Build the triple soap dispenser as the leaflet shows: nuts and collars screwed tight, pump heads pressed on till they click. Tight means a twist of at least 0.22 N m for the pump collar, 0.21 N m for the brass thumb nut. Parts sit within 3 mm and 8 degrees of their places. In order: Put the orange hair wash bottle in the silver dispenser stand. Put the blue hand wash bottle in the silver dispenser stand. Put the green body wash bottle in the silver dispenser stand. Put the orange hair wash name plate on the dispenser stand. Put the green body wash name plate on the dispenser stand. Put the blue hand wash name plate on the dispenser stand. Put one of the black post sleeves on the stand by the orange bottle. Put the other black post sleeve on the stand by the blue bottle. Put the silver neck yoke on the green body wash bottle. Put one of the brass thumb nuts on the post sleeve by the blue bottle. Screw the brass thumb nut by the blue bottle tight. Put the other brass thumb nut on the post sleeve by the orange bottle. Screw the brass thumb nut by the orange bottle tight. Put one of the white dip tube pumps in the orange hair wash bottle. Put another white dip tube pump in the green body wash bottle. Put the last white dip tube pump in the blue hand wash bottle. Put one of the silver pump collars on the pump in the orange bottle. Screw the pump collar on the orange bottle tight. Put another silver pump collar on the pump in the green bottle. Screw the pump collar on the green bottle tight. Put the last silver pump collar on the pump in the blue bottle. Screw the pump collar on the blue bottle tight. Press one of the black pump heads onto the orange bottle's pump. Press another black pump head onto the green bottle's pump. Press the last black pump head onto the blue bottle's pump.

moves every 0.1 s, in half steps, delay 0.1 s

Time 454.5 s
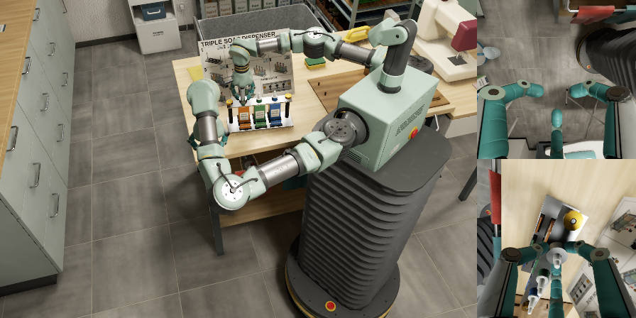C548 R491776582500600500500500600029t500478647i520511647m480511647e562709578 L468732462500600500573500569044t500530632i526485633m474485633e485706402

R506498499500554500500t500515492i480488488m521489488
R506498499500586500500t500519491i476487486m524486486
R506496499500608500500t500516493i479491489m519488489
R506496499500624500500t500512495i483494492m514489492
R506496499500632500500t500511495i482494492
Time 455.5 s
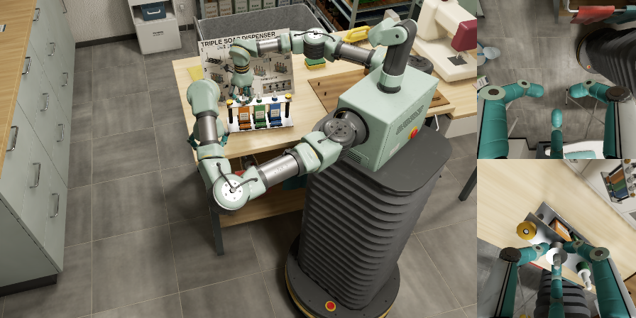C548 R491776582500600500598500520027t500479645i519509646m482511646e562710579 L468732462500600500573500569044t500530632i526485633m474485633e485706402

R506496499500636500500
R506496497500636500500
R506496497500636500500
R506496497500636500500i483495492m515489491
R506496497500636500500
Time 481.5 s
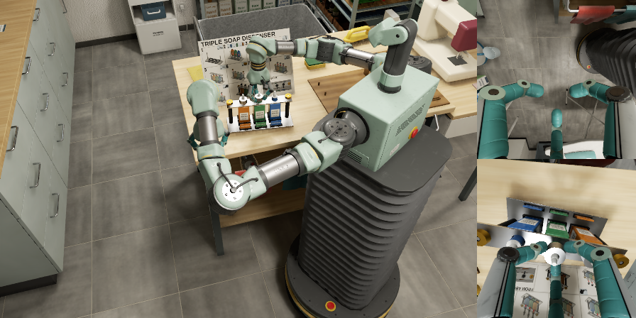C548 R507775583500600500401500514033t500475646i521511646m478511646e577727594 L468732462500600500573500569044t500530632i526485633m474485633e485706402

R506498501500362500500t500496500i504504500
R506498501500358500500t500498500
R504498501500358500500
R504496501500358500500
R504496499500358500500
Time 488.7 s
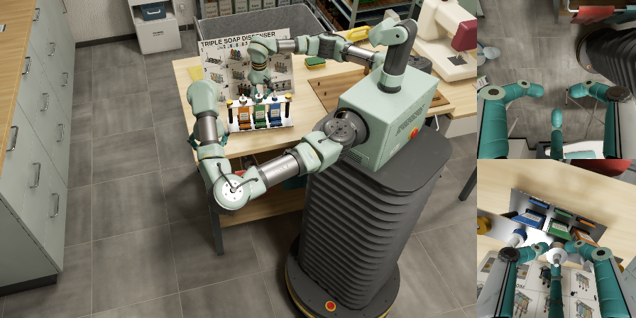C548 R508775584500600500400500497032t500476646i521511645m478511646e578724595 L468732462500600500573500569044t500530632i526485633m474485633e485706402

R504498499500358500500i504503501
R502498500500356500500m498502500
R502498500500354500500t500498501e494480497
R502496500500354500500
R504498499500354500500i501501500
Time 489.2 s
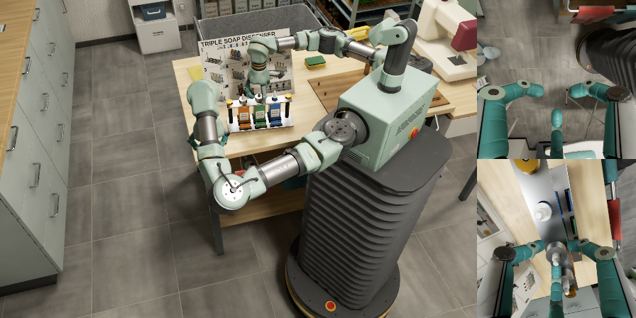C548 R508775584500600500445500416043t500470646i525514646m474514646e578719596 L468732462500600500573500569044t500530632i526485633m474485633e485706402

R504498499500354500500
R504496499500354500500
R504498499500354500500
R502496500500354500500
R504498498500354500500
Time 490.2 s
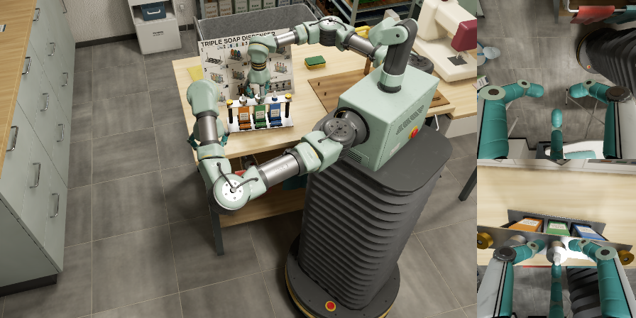C548 R508775584500600500598500483044t500470647i526515646m474514646e578709596 L468732462500600500573500569044t500530632i526485633m474485633e485706402

R504498499500354500500
R504498499500352500500
R504496499500352500500
R504496501500354502500
R504496501500354502500
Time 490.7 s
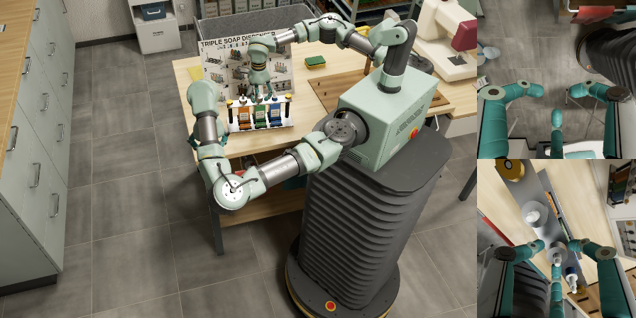C548 R508775584500600500568500573044t500470647i526515646m474514646e577705596 L468732462500600500573500569044t500530632i526485633m474485633e485706402

R504498499500356500500
R504498499500368500500
R504496499500388500500
R504496499500424500500
hold
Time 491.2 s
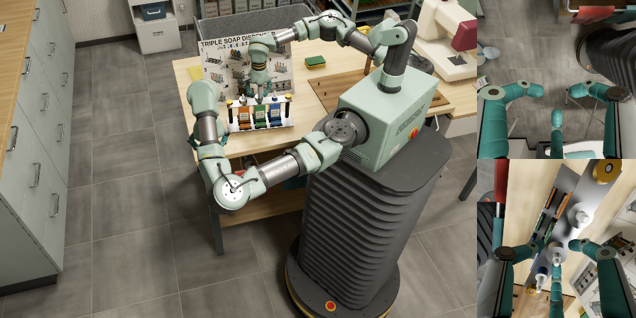C548 R508775584500600500482500598044t500470647i526515646m474514646e577702595 L468732462500600500573500569044t500530632i526485633m474485633e485706402

hold
hold
hold
hold
R502498500t500505500i497498500m503498500
R502498502t500512500i490494500m510495500
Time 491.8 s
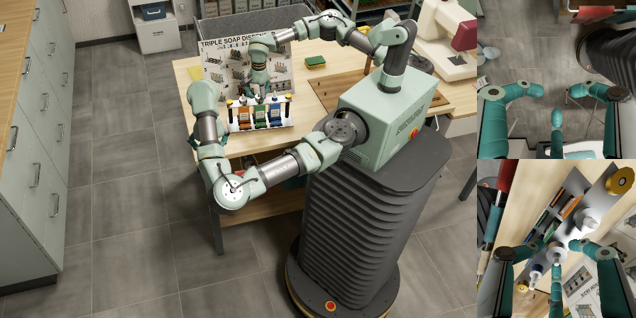C548 R508775584500600500475500597044t500470647i526515646m474514646e577702595 L468732462500600500573500569044t500530632i526485633m474485633e485706402

R504500501500502500500
R504500501500506500500t500504499i496498499m504498499
R504502499500528500500t500508495i490494494m511493494
R504502499500558500500t500516492i481489489m519488489
R502500500500592500500t500519490i478487487m523486486e500520500
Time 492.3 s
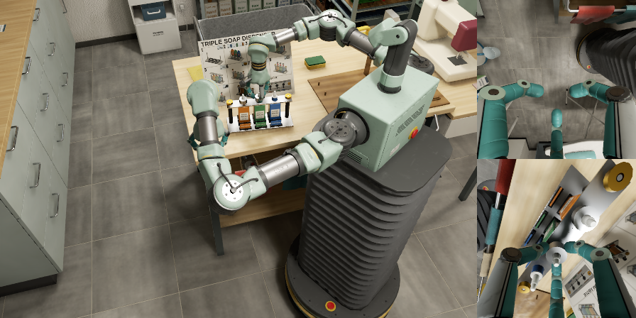C548 R508775584500600500482500598028t500478646i519511646m481511646e577702595 L468732462500600500573500569044t500530632i526485633m474485633e485706402

R502498500500616502500t500513494i485492493m515490492
R504498499500632502500i486492493m514490492
R504498499500640500500t500512495m513490493
R504498499500644500500
R504498499500646500500t500513494i484492492m514489492
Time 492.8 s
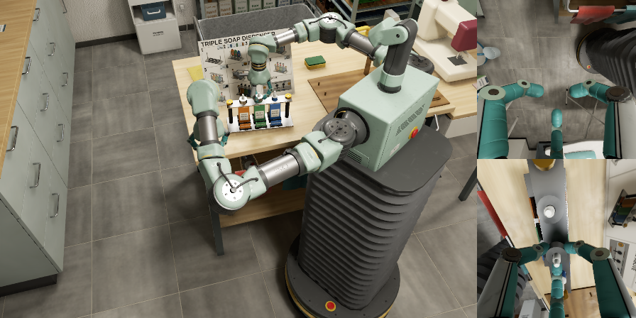C548 R508776584500600500558500581027t500479646i519510645m482511646e577705596 L468732462500600500573500569044t500530632i526485633m474485633e485706402

R504498499500646500500
R504498501500646500500t500515493i482490491m517487490
R504498501500644500500t500517492i480489489m519486488
R504498501500644500500t500518491i479488488m520485487
R504498499500644500500e498528498
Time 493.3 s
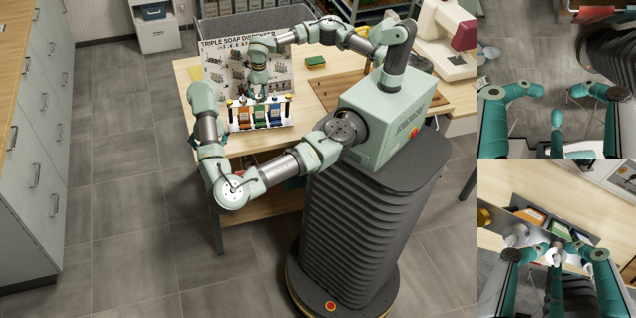C548 R508776584500600500600500497026t500479646i518511645m482511646e578708596 L468732462500600500573500569044t500530632i526485633m474485633e485706402

R502498500500646502500i480488488
R502498500500646500500
R502498500500646500500
R502498500500644500500
R502498500500644500500
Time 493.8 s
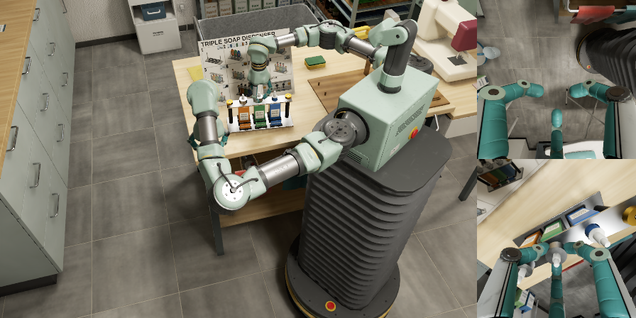C548 R508776584500600500553500415026t500479646i518511645m482511645e578712597 L468732462500600500573500569044t500530632i526485633m474485633e485706402

R502498500500644500500
R502498500500646500500
R504498499500646500500t500516492i482489490m517486489
R504498499500646500500t500518491i480488488m519485487e497536492
R504498498500644500500
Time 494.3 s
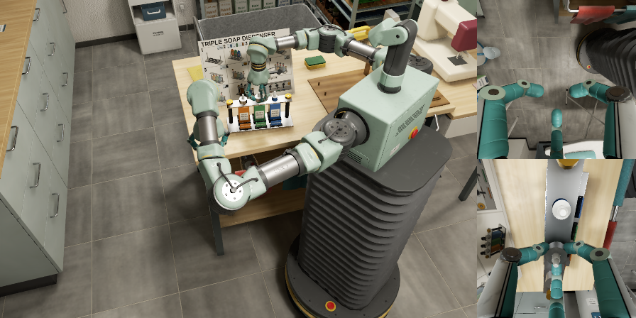C548 R508776584500600500459500409026t500479646i518510645m482511645e578717596 L468732462500600500573500569044t500530632i526485633m474485633e485706402

R504498498500644500500t500516493i483489491m516486490
R504498499500644500500t500514494i486491493m514487492
R504498499500642502500t500513495i487491494m512488493
R504498499500630502500t500513494
R504498499500612502500
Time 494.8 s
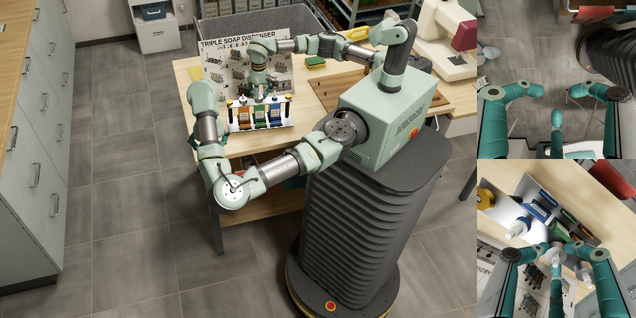C548 R508776584500600500402500481027t500478646i518510645m481510646e578723595 L468732462500600500573500569044t500530632i526485633m474485633e485706402

R504498499500576500500
hold
hold
hold
R504498499
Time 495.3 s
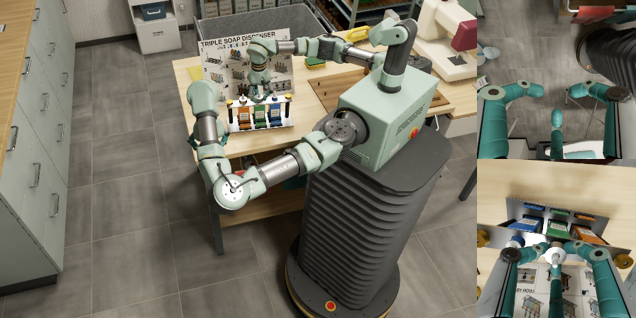C548 R508776584500600500403500523027t500478646i518510646m481510646e578726595 L468732462500600500573500569044t500530632i526485633m474485633e485706402

hold
Rt500510496i491493495m510491495
Rt500504499i497498499m503497499
R504498499500496500500t500499500i501500500m499500500
R504498499500472500500t500498500i502501500m498501500
R504500499500442500500t500497500i503501500m497501500
R504498499500406500500t500496500i504502500m497502500
R504498501500382502500t500495500i505503500m496503500
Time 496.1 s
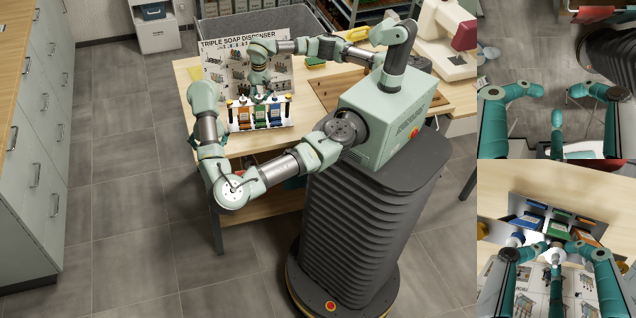C548 R508776584500600500400500505033t500475647i521512646m478511646e578725595 L468732462500600500573500569044t500530632i526485633m474485633e485706402

R502496502500366502500m496503500
R504498499500358500500i503502501
R502496500500354500500
R504496499500354500500
R502496500500354500500
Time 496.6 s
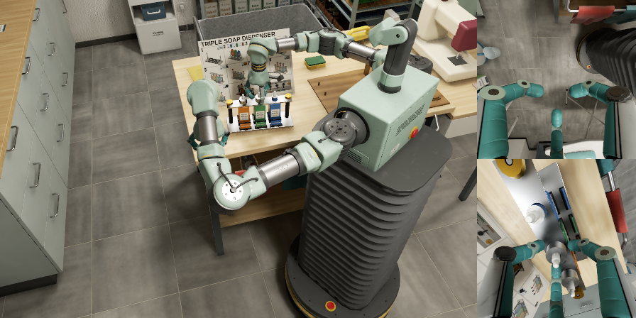C548 R508776584500600500435500424043t500471647i526515647m474514646e578720596 L468732462500600500573500569044t500530632i526485633m474485633e485706402

R504496499500354500500e494480497
R504496499500354500500
R504496499500354500500
R504496499500354500500
R504496499500354502500
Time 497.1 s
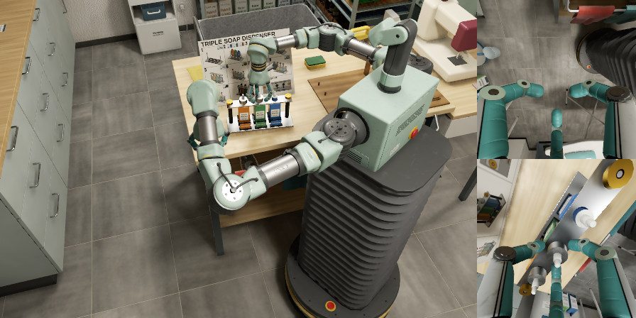C548 R508776584500600500527500404044t500470647i526515647m474514646e578715596 L468732462500600500573500569044t500530632i526485633m474485633e485706402

R504498499500354502500
R504496499500354502500
R504496499500354500500
R504496499500354500500
R502496500500354500500
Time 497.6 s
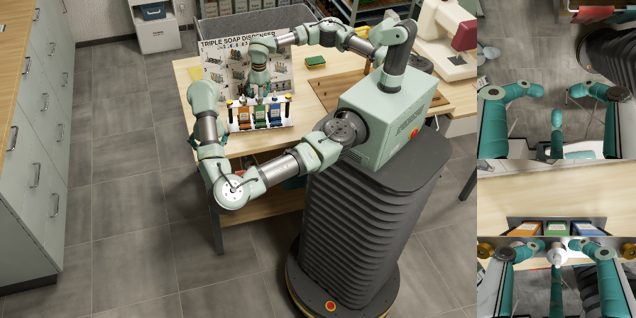C548 R508776584500600500595500469044t500470647i526515647m474514646e578710597 L468732462500600500573500569044t500530632i526485633m474485633e485706402

R504498499500354500500
R502496500500354502500
R504496499500354502500
R504498499500352502500e493494495
R504498499502352500500
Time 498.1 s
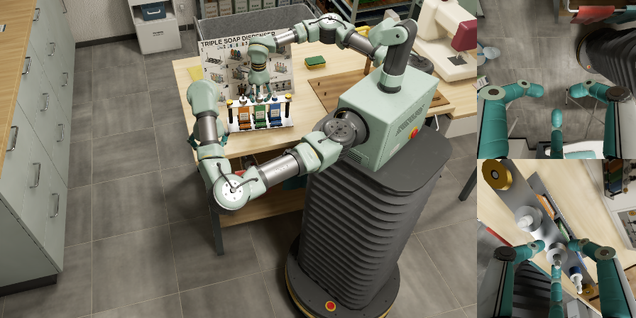C548 R508776584500600500578500562044t500470647i526515647m474514646e577706596 L468732462500600500573500569044t500530632i526485633m474485633e485706402

R504498499502354500500
R504498499500356500500
R504498499500370500500
R504498499500388500500
R504496499500424500500
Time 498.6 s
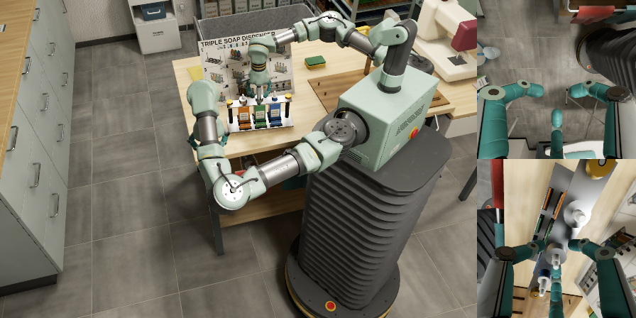C548 R508776584500600500494500600044t500470647i526515647m474514646e577703595 L468732462500600500573500569044t500530632i526485633m474485633e485706402

hold
hold
hold
hold
hold
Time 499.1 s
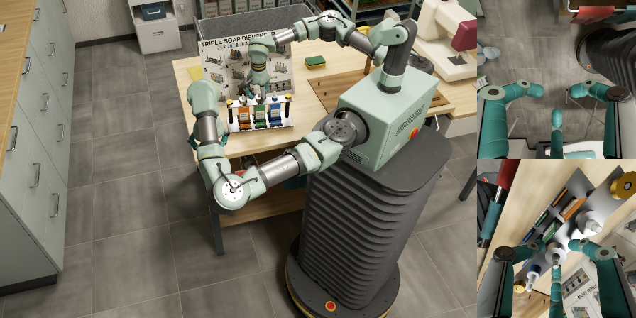C548 R508776584500600500469500595044t500470647i526515647m474514646e577702595 L468732462500600500573500569044t500530632i526485633m474485633e485706402

Rt500504500i496498500m503499500
R506498499t500512500i489494500m510495500
Rt500511500
R506498501500506502500t500503499i495497498m504498499
R504496501500528500500t500508495i488493493m511493494
R504496501500556500500t500516491i479488487m520488488
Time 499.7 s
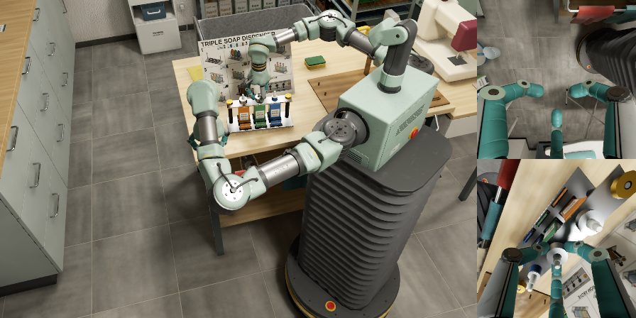C548 R508776584500600500471500596030t500478647i520511647m480512647e577702595 L468732462500600500573500569044t500530632i526485633m474485633e485706402

R502496502500590500500t500520490i475487485m524486486
R502496500500616502500t500516492i479490488m520488489
R504496499500632502500t500512494i483493491m515491492
R504496499500638500500e500520500
R504496501500642500500t500512495m515490492
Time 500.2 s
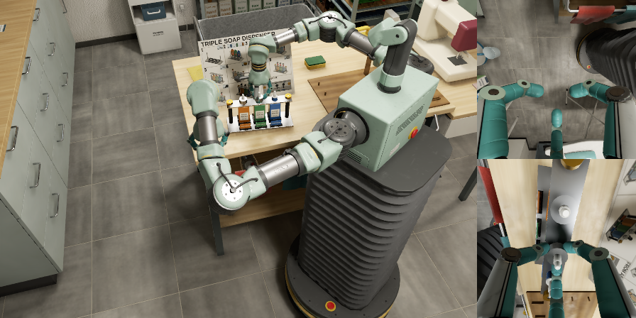C548 R508776584500600500536500593027t500479645i519510646m481511646e577704596 L468732462500600500573500569044t500530632i526485633m474485633e485706402

R504498501498642500500
R506496501500644500500
R506496499500644500500
R506498499500644500500
R504498499500642500500
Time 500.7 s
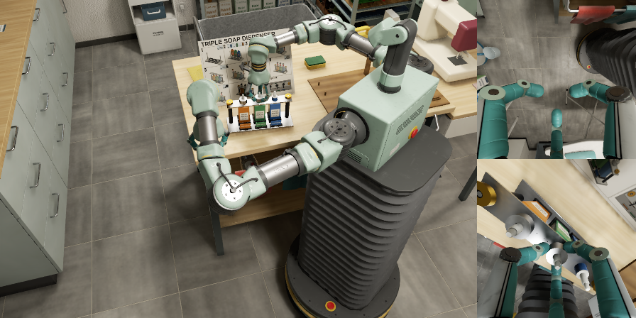C548 R508776584500600500597500524027t500479646i519509646m481511646e578707596 L468732462500600500573500569044t500530632i526485633m474485633e485706402

R504496499500642500500t500514494i482492491m516490491
R504496499500642500500t500516493i479491489m519489490e496524499
R502496500500644500500m519488489
R502496500500644500500
R502496500500644500500t500517492i477489487m520487488
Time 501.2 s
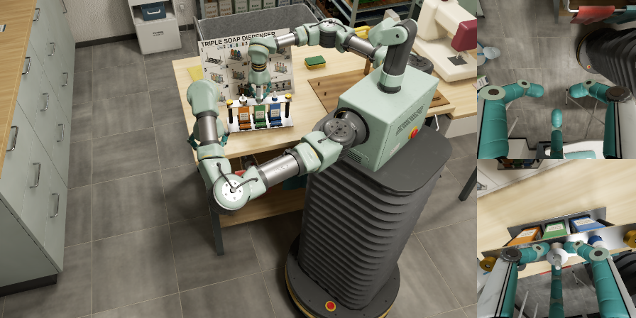C548 R508777584500600500575500434026t500479646i519510646m481511646e578711597 L468732462500600500573500569044t500530632i526485633m474485633e485706402

R504496499500640500500i476488486m522486487
R504496499500624500500t500518491
R504496499500606500500
R504496499500592500500e497526494
R504496499500580500500
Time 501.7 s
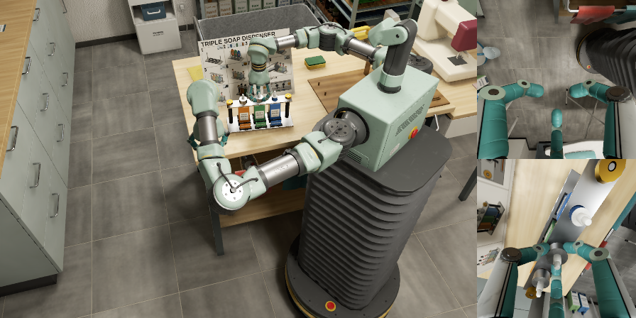C548 R508777584500600500500500400026t500479646i519510646m481511645e578715597 L468732462500600500573500569044t500530632i526485633m474485633e485706402

R504496499500558500500
hold
hold
hold
hold
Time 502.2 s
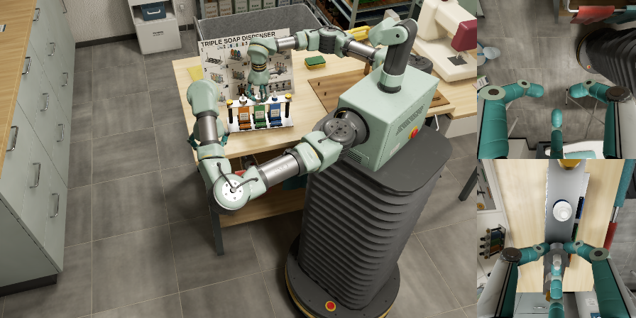C548 R508777584500600500469500405026t500480646i519510646m481511645e578718597 L468732462500600500573500569044t500530632i526485633m474485633e485706402

hold
R504496498500528500500
R504498498500550500500
R504498498500550500500
hold
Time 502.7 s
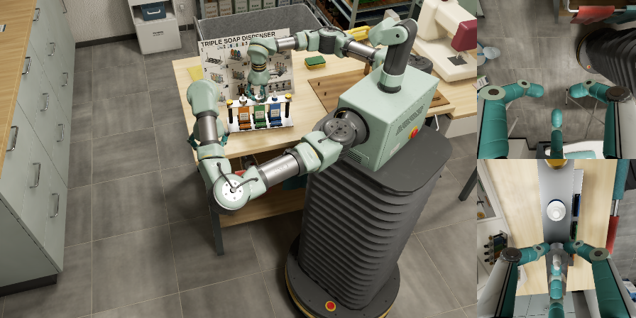C548 R508777584500600500455500411026t500479646i519510646m481511645e578718596 L468732462500600500573500569044t500530632i526485633m474485633e485706402

hold
hold
R504496499
hold
R504496499500506502500
R504498499500528502500
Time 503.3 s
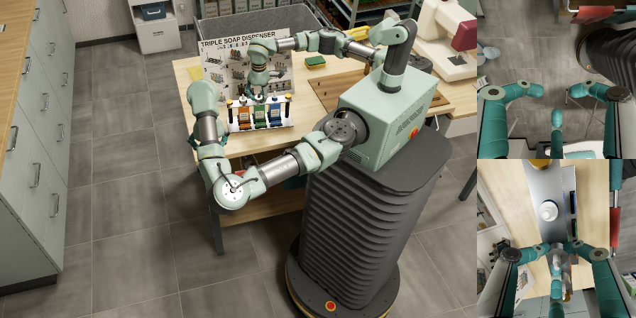C548 R508777584500600500447500415026t500480646i519510646m481511645e578719596 L468732462500600500573500569044t500530632i526485633m474485633e485706402

R504498499500550500500
R504498499500546500500
R504498499500530500500
hold
hold
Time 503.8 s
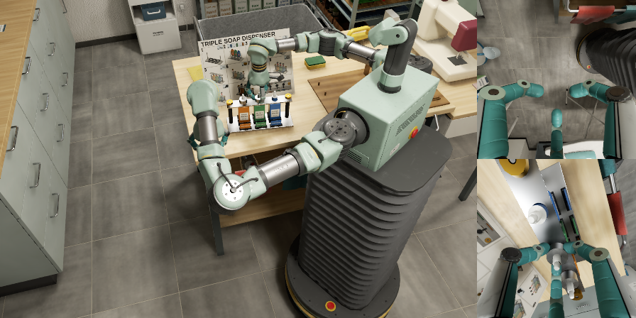C548 R508777584500600500429500430026t500480645i519510646m481511645e578720596 L468732462500600500573500569044t500530632i526485633m474485633e485706402

hold
hold
R504496499500528500500
R504496499500550500500
R504496499500550500500
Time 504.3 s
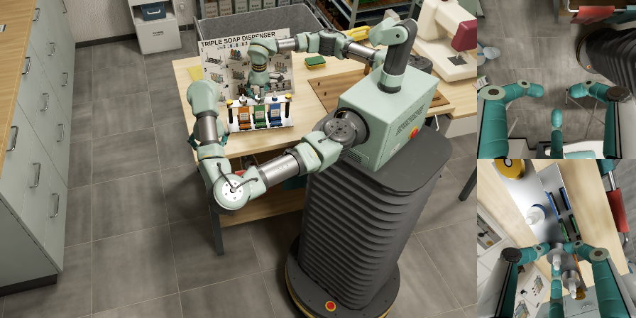C548 R508777584500600500424500435026t500480645i519510646m481511645e578721596 L468732462500600500573500569044t500530632i526485633m474485633e485706402

hold
Ri475490486m521485486
hold
hold
Ri474492486m520483486
R504496499500504500500
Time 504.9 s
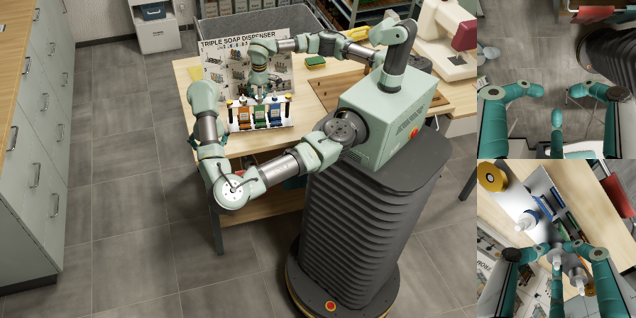C548 R508777584500600500414500449026t500480645i519508646m482512645e578722596 L468732462500600500573500569044t500530632i526485633m474485633e485706402

R504496499500518500500
R504496499500530500500
R504496499500528502500
hold
hold
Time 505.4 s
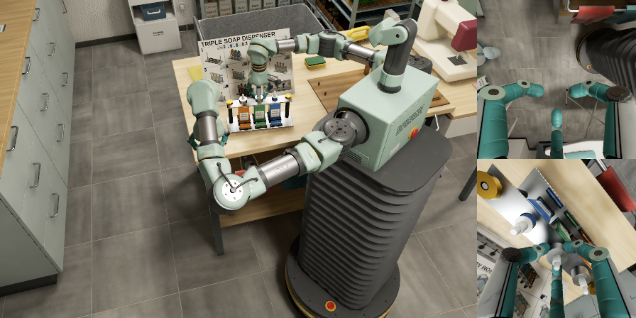C548 R508777584500600500409500459026t500480645i519508646m482512645e578722596 L468732462500600500573500569044t500530632i526485633m474485633e485706402

Ri474494487m520481486
hold
hold
R504496499500512500500i473495487
R504496501500520500500
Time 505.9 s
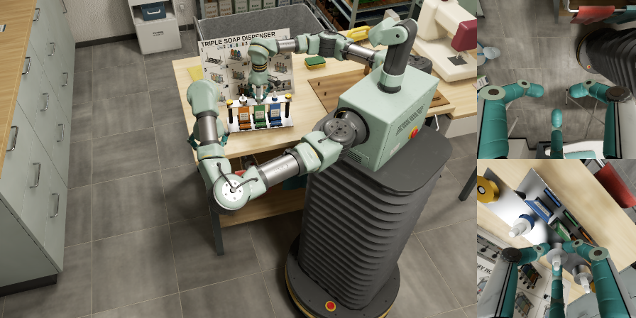C548 R508777584500600500407500462026t500480645i519508646m482512645e579723596 L468732462500600500573500569044t500530632i526485633m474485633e485706402

hold
R504496499500512500500m519480486
Ri473496486
hold
Ri473497486m519479485
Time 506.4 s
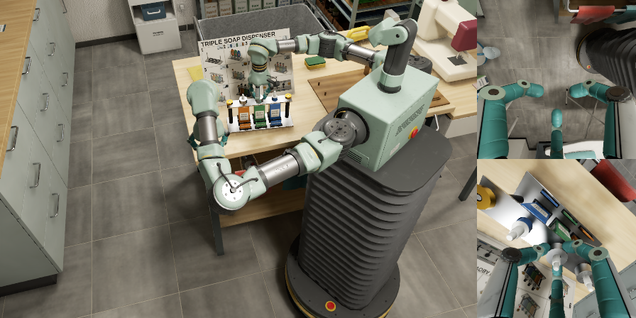C548 R509777584500600500405500470026t500480645i519508646m482512645e579723596 L468732462500600500573500569044t500530632i526485633m474485633e485706402

hold
R504496501500504500500
R504496501500512500500
R504496501500520500500t501517492i472498487m519478485
R502496502500520500500
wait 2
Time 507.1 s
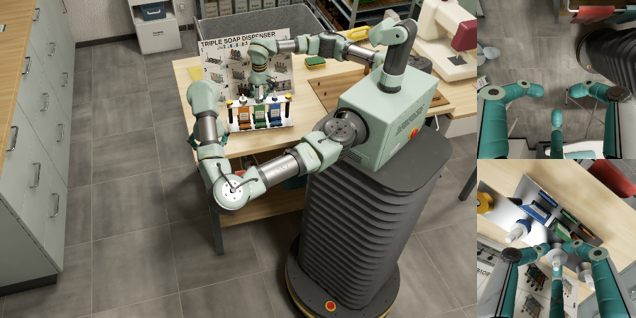C548 R509777584500600500403500476025t500480645i519508646m482512645e578723596 L468732462500600500573500569044t500530632i526485633m474485633e485706402

Rt501517492i471500486m518477485
hold
R504496501
hold
R504496501500512502500i471501486m518476484
R502496500500520502500
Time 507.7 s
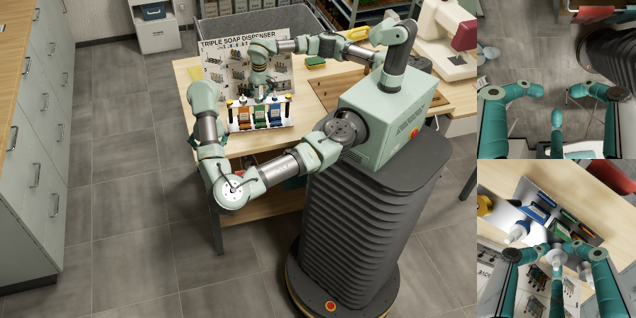C548 R508777584500600500402500479025t500480645i519508646m482512645e578723596 L468732462500600500573500569044t500530632i526485633m474485633e485706402

R502496500500520500500
hold
Ri471502486m517475484
hold
hold
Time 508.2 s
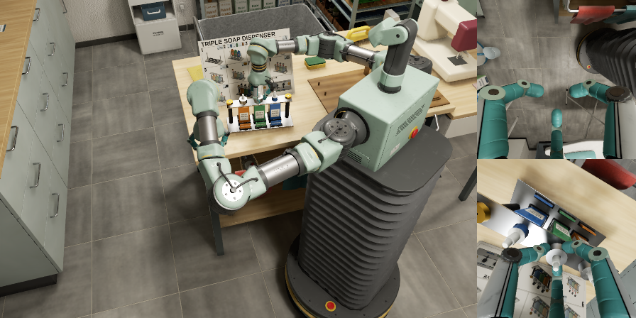C548 R508777584500600500401500487025t500480645i518508645m481512645e578724595 L468732462500600500573500569044t500530632i526485633m474485633e485706402

Rt500508496i485501494m511487493
Rt500499500i500500501m501500500
Rt500498500i501501500m499500500
R504496501t500497500i502502500m497500500
Rt500497500i502503500m496501500
Rt500492500i507507500m492503500
Rt500491501i509509500
